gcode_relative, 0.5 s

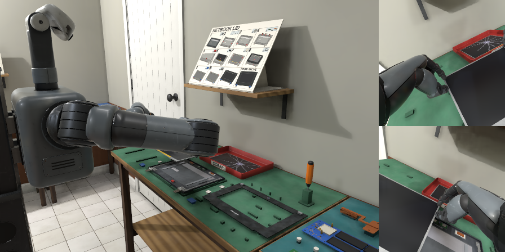R 625 43 70, 16 33 -93, 98 7 19, 5, tips 16 31 124, 25 62 125, 6 44 75, -13 40 67. L 619 290 72, 16 -31 -94, -98 5 -18, 6, tips 17 -31 124, 25 -62 125, 6 -44 75, -13 -40 67. Base. Camera -61 -906 502, 54 80 -25, 83 -56 -2

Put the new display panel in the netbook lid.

T1 G91 G1 X-27.2 Y-107.7 Z-1.7 A0.1 B-2.1 C-1.7 S0.6
T2 G91 G1 X-21.3 Y-107.8 Z-0.1 A0.1 B-2.4 C-1.8 S0.0
